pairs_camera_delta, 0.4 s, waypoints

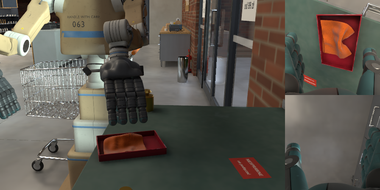R -576 47 1016, 1 96 28, 100 2 -9, 156, tips 0 -96 181, 43 93 184, 14 93 184, -14 93 184, -43 93 184. L -58 64 851, 8 99 -7, -20 8 98, 156, tips 0 92 182, 43 -91 184, 14 -91 184, -14 -91 184, -43 -91 184. Camera 401, -1 -96 -28

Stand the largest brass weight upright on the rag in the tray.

R: position x=+0 y=+0 z=+0 rotation rx=+0.0 ry=+0.0 rz=+0.0 | L: position x=+5 y=-13 z=+20 rotation rx=-1.3 ry=-3.3 rz=+1.4 grip=-17 thumb thumb_x=+0 thumb_y=-8 thumb_z=-2 index index_x=+0 index_y=+10 index_z=+0 middle middle_x=+0 middle_y=+10 middle_z=+0 ring ring_x=+0 ring_y=+10 ring_z=+0 little little_x=+0 little_y=+10 little_z=+0
